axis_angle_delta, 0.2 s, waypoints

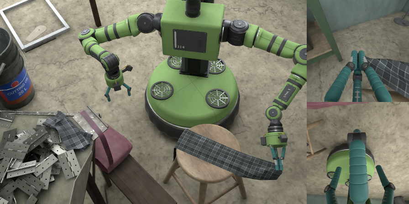R 353 -310 515, 0 0 -100, 0 -100 0, 102. L 589 458 490, 90 20 -38, 37 -81 46, 4. Camera 1305 186 1872, -56 -19 -81, -23 97 -7

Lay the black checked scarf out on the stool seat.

right position: 0.0 0.0 0.0
left position: 0.2 0.2 -3.5; rotation: 0.19 0.94 0.29 0.1; gripper: 0.6
